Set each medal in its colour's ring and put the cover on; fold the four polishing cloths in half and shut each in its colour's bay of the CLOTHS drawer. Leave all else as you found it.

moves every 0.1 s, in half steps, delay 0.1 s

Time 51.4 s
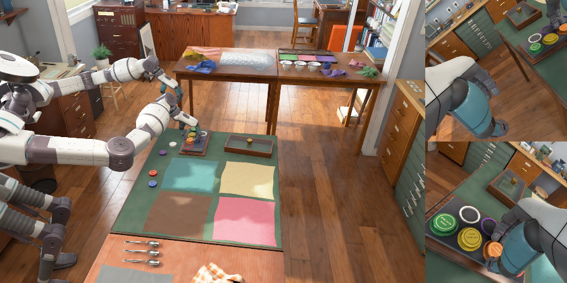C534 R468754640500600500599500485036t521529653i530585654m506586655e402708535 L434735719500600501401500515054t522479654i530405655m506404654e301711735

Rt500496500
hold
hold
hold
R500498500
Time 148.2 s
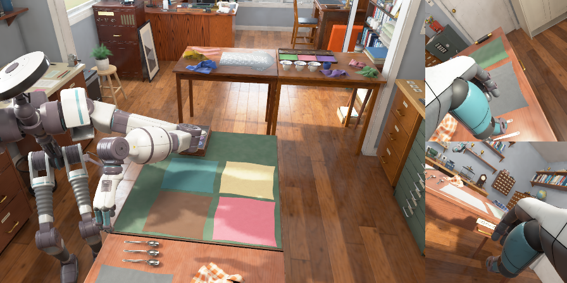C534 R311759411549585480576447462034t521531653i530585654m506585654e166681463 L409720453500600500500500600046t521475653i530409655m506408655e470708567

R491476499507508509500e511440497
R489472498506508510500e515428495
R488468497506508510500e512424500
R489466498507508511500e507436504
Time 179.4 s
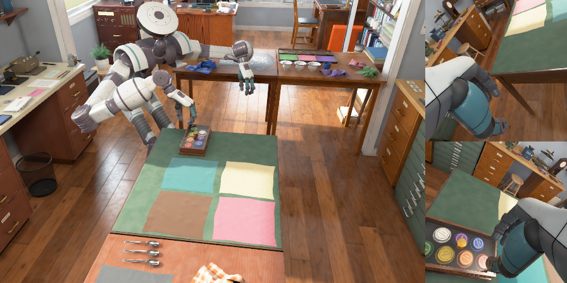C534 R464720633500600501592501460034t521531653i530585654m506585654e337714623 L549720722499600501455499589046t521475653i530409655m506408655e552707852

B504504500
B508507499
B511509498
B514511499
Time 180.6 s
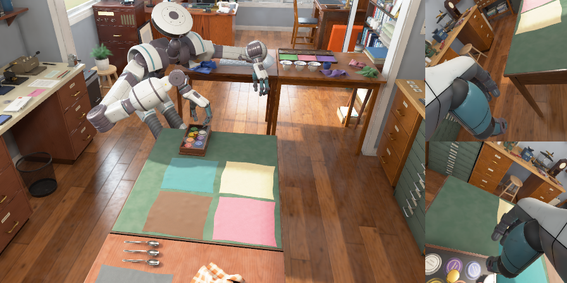C534 R485720631500600500591500459034t521531653i530585654m506585654e359714622 L572720719500600500456500590046t521475653i530409655m506408655e578707848

B535529496
B537531496
B539532495
B540534495
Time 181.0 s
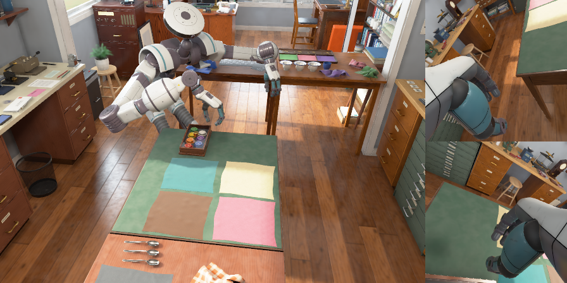C534 R502720628500600500591500458034t521531653i530585654m506585654e375714622 L590720716500600500457500590046t521475653i530409655m506408655e597707845

B542535495
B544536495
B545537494
B546538494
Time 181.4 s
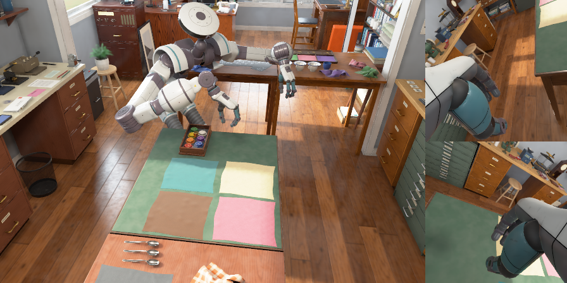C534 R522720625500600500590500456034t521531653i530585654m506585654e396714620 L612720711500600500459500591046t521475653i530409655m506408655e621707840

B547539494
B548540494
B549541494
B549541494
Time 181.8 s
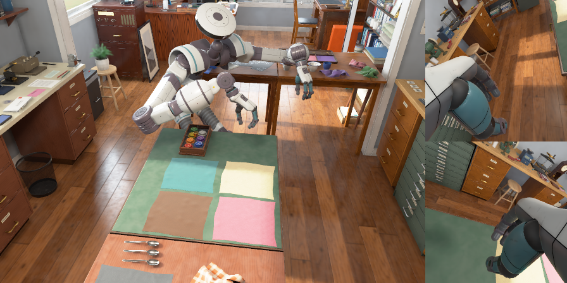C534 R545720621500600500589500455034t521531653i530585654m506585654e418714618 L636720705500600500460500592046t521475653i530409655m506408655e647707834

B549541494
B550542494
B550542494
B550542494
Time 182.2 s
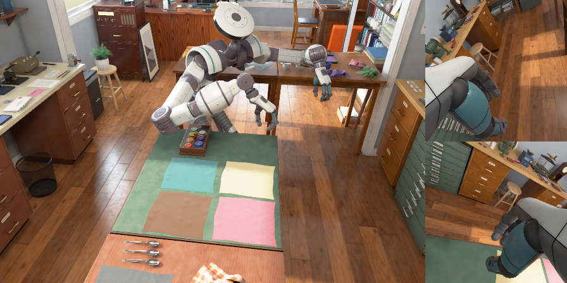C534 R569720617500600500588500453034t521531653i530585654m506585654e442714616 L661720699500600500462500592046t521475653i530409655m506408655e675707828

B550541494
B550541494
B550541494
B549541494
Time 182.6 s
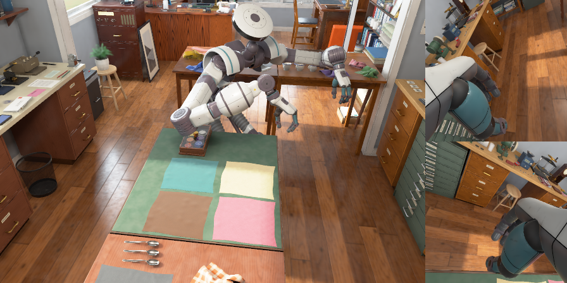C534 R593720611500600500588500452034t521531653i530585654m506585654e467714613 L687720693500600500464500593046t521475653i530409655m506408655e703707821

B548540494
B547539495
B546538495
B544537495
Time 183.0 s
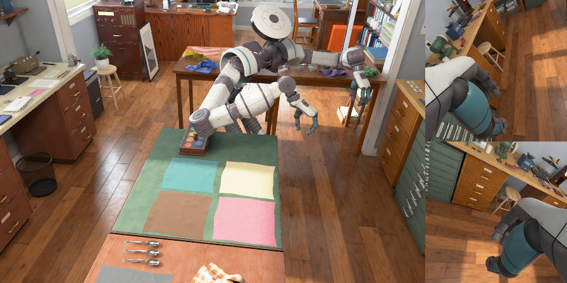C534 R617720606500600500587500450034t521531653i530585654m506585654e490714610 L712720686500600500465500594046t521475653i530409655m506408655e730707814

B543536494
B542535495
B540534495
B538532495
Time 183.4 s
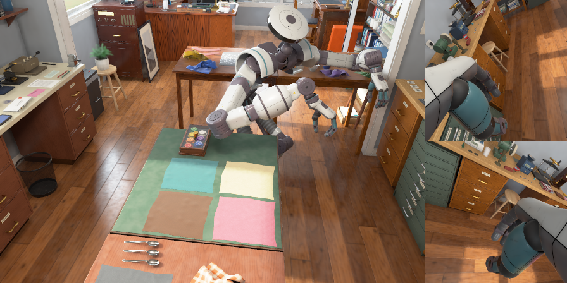C534 R638720601500600500586500449034t521531653i530585654m506585654e511714607 L734720679500600500467500594046t521475653i530409655m506408655e754707807

B537530495
B535529496
B533527496
B530525496
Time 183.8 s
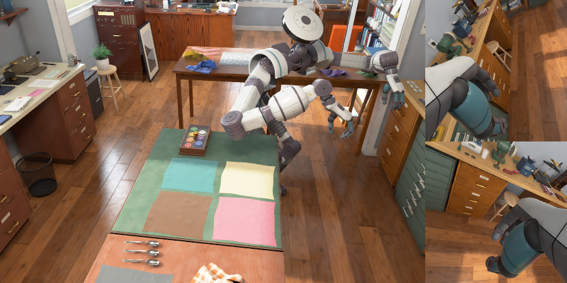C534 R655720596500600500585500448034t521531653i530585654m506585654e529714604 L753720673500600500468500595046t521475653i530409655m506408655e774707801

B528524497
B526522497
B524520497
B521517498
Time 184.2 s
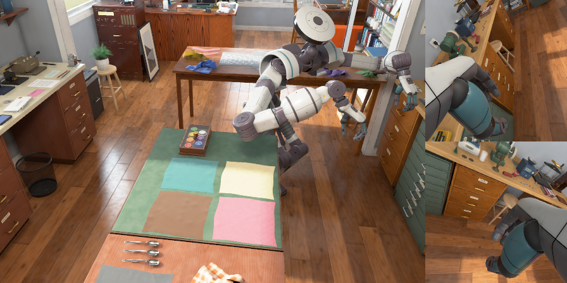C534 R669720593500600500585500447034t521531653i530585654m506585654e543714602 L767720669500600500469500595046t521475653i530409655m506408655e790707796

B518515498
B515513498
B513511498
B510509499
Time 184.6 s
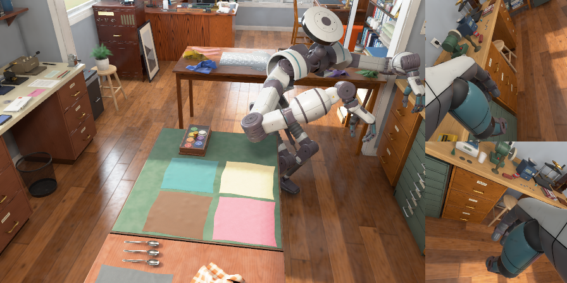C534 R678720590500600501584501446034t521531653i530585654m506585654e552714600 L777720665500600500470499595046t521475653i530409655m506408655e801707793

B508506499
B505504499
hold
B501502496
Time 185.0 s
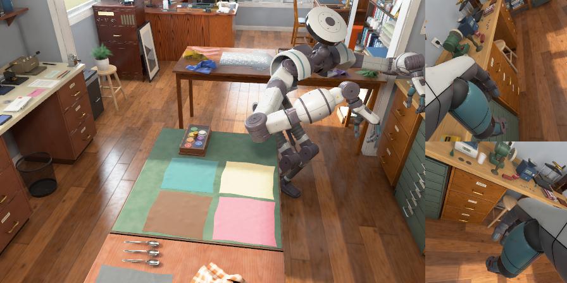C534 R682720589500600501584501446034t521531653i530585654m506585654e556714599 L781720664500600500470500595046t521475653i530409655m506408655e805707791

B503505489
B505510479
B507514470
B510518461
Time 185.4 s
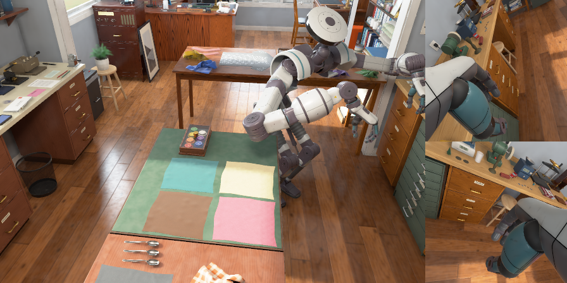C534 R679720588500600500583500444034t521531653i530585654m506585654e553714602 L780719660500600500473500596046t521475653i530409655m506408655e808707786

B512521452
B514524444
B516527438
B518530432
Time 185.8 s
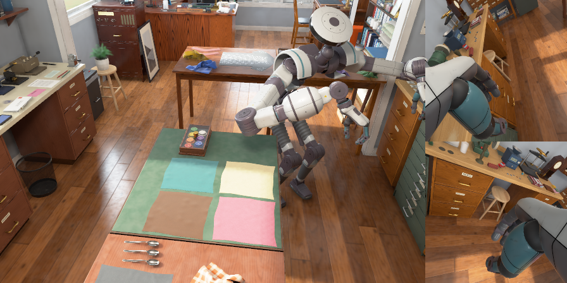C534 R666720585500600500574500433034t521531653i530585654m506585654e543714616 L776720642500600500486500599046t521475653i530409655m506408655e821707764

B519532427
B520533422
B521535419
B522536417
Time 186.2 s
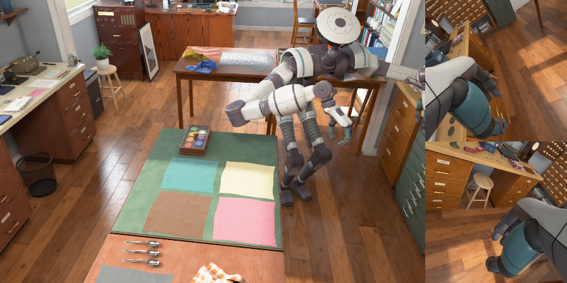C534 R645720583500600500559500419034t521531653i530585654m506585654e531714639 L765720616500600500507500600046t521475653i530409655m506408655e834707726

B522536416
B522536416
B522536416
B522535418
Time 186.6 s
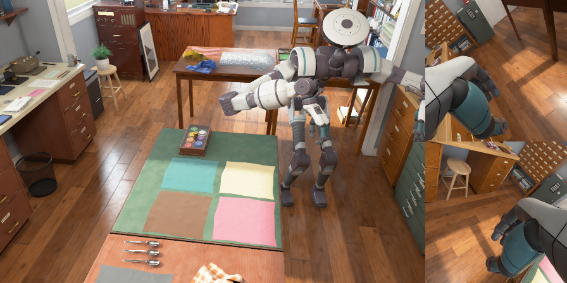C534 R621720586500600500537500407034t521531653i530585654m506585654e524714668 L745720590500600501531499595046t521475653i530409655m506408655e839707679

B521534421
B519532425
B517530430
B516528436
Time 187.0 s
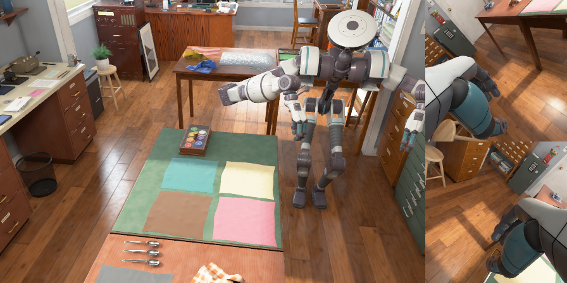C534 R599720595500600500515500401034t521531653i530585654m506585654e524714697 L721720569500600501552499585046t521475653i530409655m506408655e832707635

B515525443
B513522451
B510518459
B508514467
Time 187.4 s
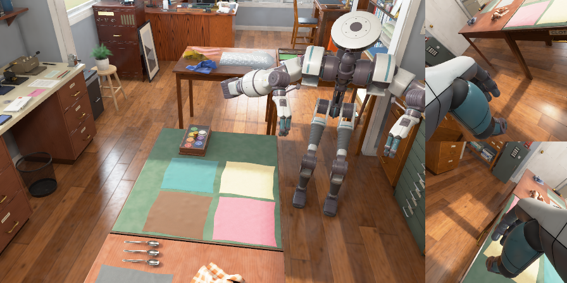C534 R585720604500600500498500400034t521531653i530585654m506585654e528714718 L700720558500600501566499575046t521475653i530409655m506408655e821707604

B505510476
B503507485
hold
hold
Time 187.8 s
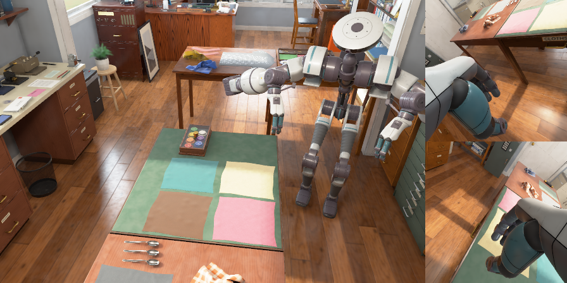C534 R579720609501600500490500400034t521531653i530585654m506585654e531714727 L691720555500600501571499570046t521475653i530409655m506408655e815707591

hold
hold
hold
hold
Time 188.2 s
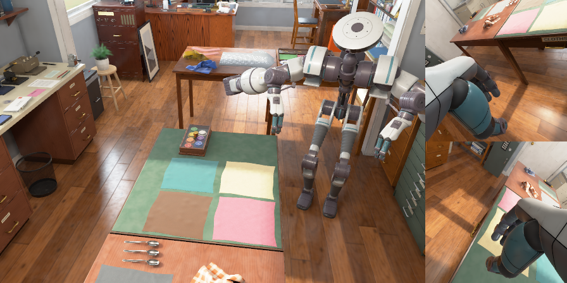C534 R579720610500600500490500401034t521531653i530585654m506585654e531714727 L690720555500600500571500570046t521475653i530409655m506408655e815707591

Li500501500
L494506502500502503500t500497501i500505500m500504500
L487512502498504507500t500496501i500506500m500505500
L477520503496506511500t500496500m500505500
L468528501494510515500m500501500
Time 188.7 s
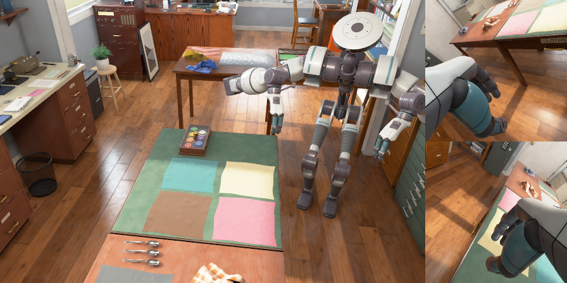C534 R579720610500600500490500401034t521531653i530585654m506585654e531714727 L689721555498600500572502569041t521473654i530413655m506411655e815708591

L460536500492512519500t501489498i500507498m500504499
L453542498491514524500t501500500i500501500m500501500
L446548501489516528500t500494499i500504499m500503499
L441552502489518531500t499503501i500496501m500500501
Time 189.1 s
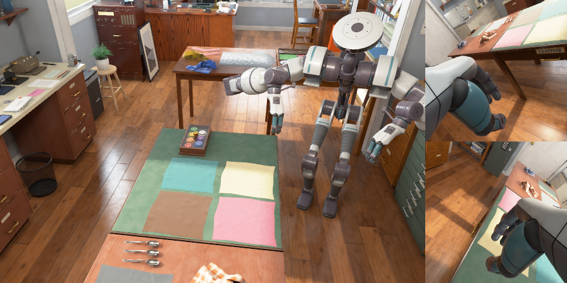C534 R579720609500600500490500401034t521531653i530585654m506585654e531714727 L680728555485599495577514562029t522466652i530419654m506415654e816714594

L438556502489518531500
L438560497489518531500
L439560499487518532500
L442556499487518532500t500501500e492550519
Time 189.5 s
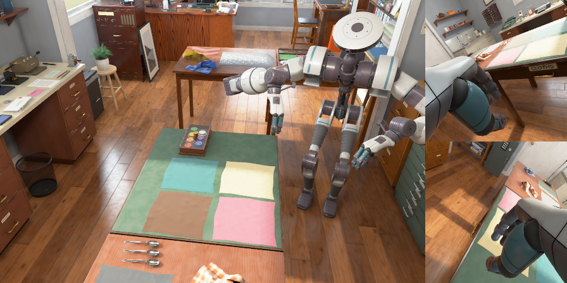C534 R579720610500600500490500401034t521531653i530585654m506585654e531714727 L667739555464593491579535550033t521469653i530415655m506415655e816724598

L444552502487518532500
L442550503489518531500
L439554506489518531500
L441550505489518531500
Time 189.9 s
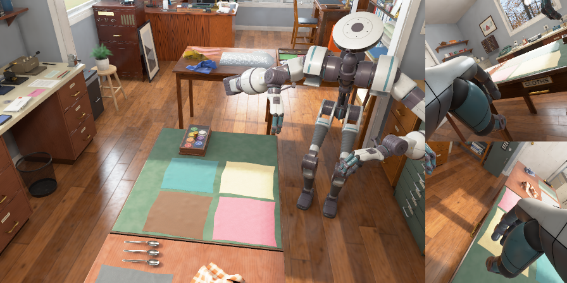C534 R579720610500600500490500401034t521531653i530585654m506585654e531714727 L654749556443582490575556536034t521469653i530415655m506415655e813734601

L460538503493514523500
L477522500497506512500
L487512500498504507500e492494489
L482512506498504507500e489476478
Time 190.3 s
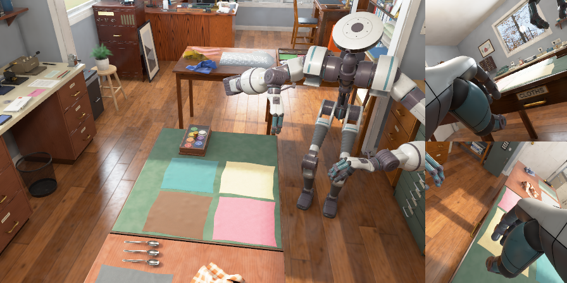C534 R579720609500600500490500401034t521531653i530585654m506585654e531713727 L644757556430571491567569525034t521469653i530415655m506415655e809735598

L479510506498504507500e489442458
L486512501498504507500e489422453
L494514495e490424457
L494514489498500504500e486440465
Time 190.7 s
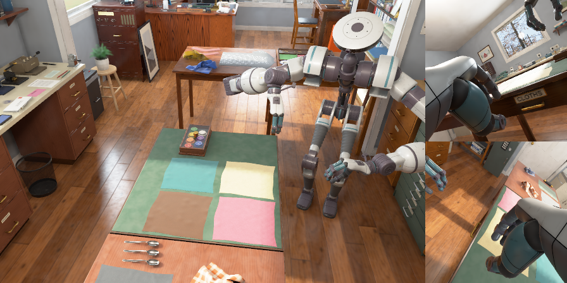C534 R579720609500600500490501401034t521531653i530585654m506585654e531714727 L640759557426567492565573522034t521469653i530415655m506415655e806727592

L491512494496502505500e482462473
L484516502498506507500e476480478
L467530500494510515500
L449546499491516524500
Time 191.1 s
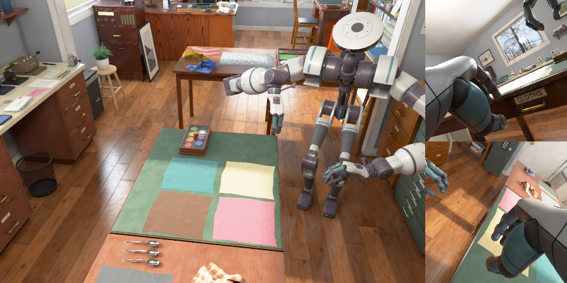C534 R579720610500600500490501401034t521531653i530585654m506585654e531714727 L638762556424564492562576519034t521469653i530415655m506415655e803718586

L436560501489520528500
L433560501489520528500
L431562505489518528500
L429558506491516527500e388558485
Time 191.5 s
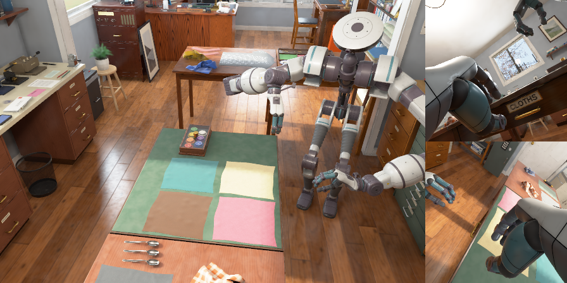C534 R579720609500600501490501401034t521531653i530585654m506585654e531713727 L626772556412548499548588506034t521469653i530415655m506415655e785723578

L428548507494514522500e392548489
L429538506498512514500e401540495
L435530507500508510500e414534500
L442528506500506507500
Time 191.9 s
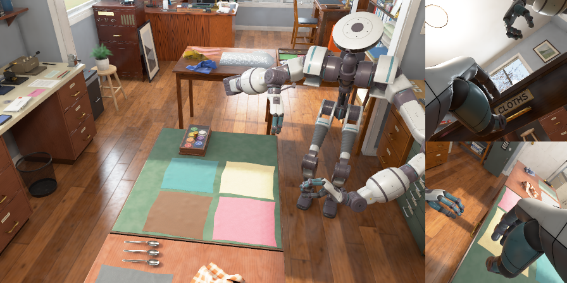C534 R579720609500600501490501401034t521531653i530585654m506585654e531713727 L611781558406533507533595497034t521469653i530415655m506415655e763733576

L451524505502506506500
L461520502501504504500
L472514503500502503500
L482508503500502503500
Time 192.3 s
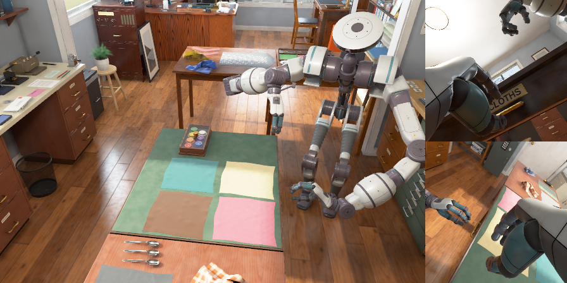C534 R579720609500600500490501401034t521531653i530585654m506585654e531714727 L600786559405528512527596497034t521469653i530415655m506415655e748739577

L491504502
hold
hold
hold
